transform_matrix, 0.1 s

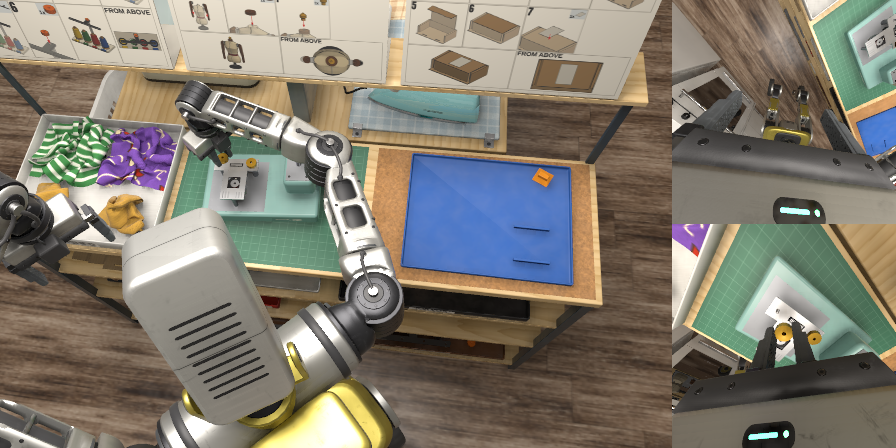R 581 -199 135, -1 0 -100, 17 -99 0, 23. L 387 119 422, 0 0 -100, 0 -100 0, 110. Base. Camera -152 -64 1236, 36 -20 -91, -60 -80 -7
right matrix: 0.985 0.170 -0.012 0.581 0.170 -0.985 0.002 -0.199 -0.011 -0.004 -1.000 0.135; gripper: 0.023
left matrix: 1.000 0.002 0.002 0.387 0.002 -1.000 0.000 0.119 0.002 0.000 -1.000 0.422; gripper: 0.110
base: 0.000 0.000 0.000

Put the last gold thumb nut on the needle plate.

right matrix: 0.977 0.214 -0.001 0.593 0.214 -0.977 0.005 -0.188 0.000 -0.005 -1.000 0.122; gripper: 0.000
left matrix: 1.000 0.002 0.001 0.386 0.002 -1.000 -0.001 0.118 0.001 0.001 -1.000 0.422
